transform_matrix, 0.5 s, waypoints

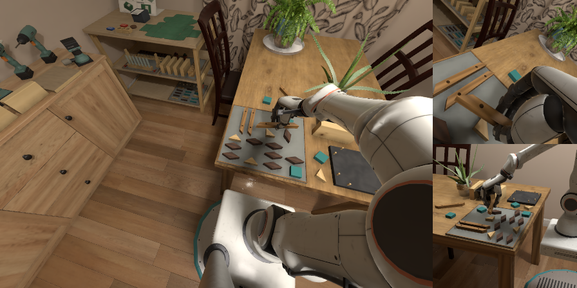R 526 16 111, 0 1 -100, 96 27 1, 16, tips 21 48 176, 33 85 178, 8 85 178, -14 61 80, -31 60 72. Base. Camera 7 175 668, 50 14 -85, 27 -96 0
matrix: -0.272 0.962 0.003 0.526 0.962 0.272 0.012 0.016 0.010 0.007 -1.000 0.111; gripper: 0.016; thumb: 0.021 0.048 0.176; index: 0.033 0.085 0.178; middle: 0.008 0.085 0.178; ring: -0.014 0.061 0.080; little: -0.031 0.060 0.072
base: 0.000 0.000 0.000

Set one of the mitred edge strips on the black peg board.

matrix: 0.309 0.951 0.002 0.495 0.951 -0.309 -0.005 -0.088 -0.004 0.004 -1.000 0.112; gripper: 0.001; thumb: 0.023 0.072 0.168; index: 0.032 0.073 0.174; middle: 0.008 0.073 0.172; ring: -0.014 0.062 0.079; little: -0.030 0.059 0.073
